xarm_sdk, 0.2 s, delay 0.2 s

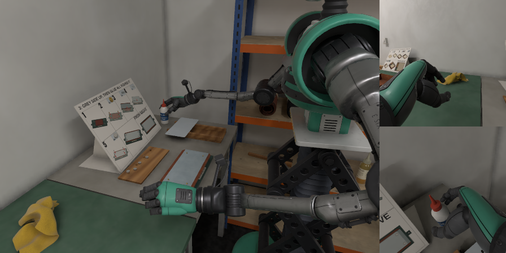R 673 -362 73, 63 52 -58, 64 -77 -1, 64, tips 15 7 124, 23 86 125, 6 86 125, -10 40 67, -21 39 59. L 428 357 132, 79 -24 -57, -59 -56 -59, 14, tips 15 -27 124, 15 -67 126, 7 -44 74, -10 -40 66, -21 -39 60. Base. Camera 178 829 579, 26 -87 -43, -96 -28 -1
right.set_servo_cartesian([672.6, -361.5, 72.7, -179.1, -54.7, 38.8])
right.set_gripper_position(570)
right.move_thumb(15.0, 6.9, 124.2)
right.move_index(23.3, 86.1, 125.2)
right.move_middle(6.5, 86.4, 125.0)
right.move_ring(-10.1, 39.9, 66.5)
right.move_little(-21.2, 38.7, 59.3)
left.set_servo_cartesian([427.7, 357.4, 131.5, -134.1, -35.5, -77.5])
left.set_gripper_position(121)
left.move_thumb(15.0, -27.0, 124.2)
left.move_index(14.8, -67.2, 125.6)
left.move_middle(6.5, -43.9, 74.4)
left.move_ring(-9.6, -40.0, 66.0)
left.move_little(-21.0, -38.8, 59.8)
base.move(0.0, 0.0, 0.0)

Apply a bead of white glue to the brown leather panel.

right.set_servo_cartesian([672.5, -361.4, 72.8, -179.1, -54.7, 38.7])
right.set_gripper_position(472)
right.move_thumb(15.0, 12.9, 124.2)
right.move_index(23.3, 81.2, 125.2)
right.move_middle(6.5, 81.4, 125.0)
right.move_ring(-10.3, 40.0, 66.4)
right.move_little(-20.9, 38.6, 59.2)
left.set_servo_cartesian([427.4, 357.4, 131.7, -134.1, -35.4, -77.5])
left.set_gripper_position(123)
left.move_thumb(14.8, -26.8, 124.2)
left.move_index(14.6, -67.0, 125.5)
left.move_middle(6.4, -44.1, 74.6)
left.move_ring(-9.6, -40.1, 65.3)
left.move_little(-20.8, -38.7, 59.8)
base.move(0.0, 0.1, 0.0)
